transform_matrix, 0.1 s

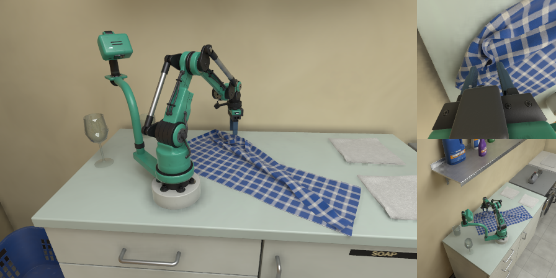R 356 114 69, 0 0 -100, -52 -85 0, 35. Camera -315 -536 484, 57 69 -44, 77 -64 -2
matrix: 0.853 -0.521 0.002 0.356 -0.521 -0.853 0.002 0.114 0.001 -0.003 -1.000 0.069; gripper: 0.035

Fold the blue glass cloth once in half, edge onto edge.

matrix: 0.921 -0.389 0.002 0.361 -0.389 -0.921 0.002 0.110 0.001 -0.003 -1.000 0.064; gripper: 0.030
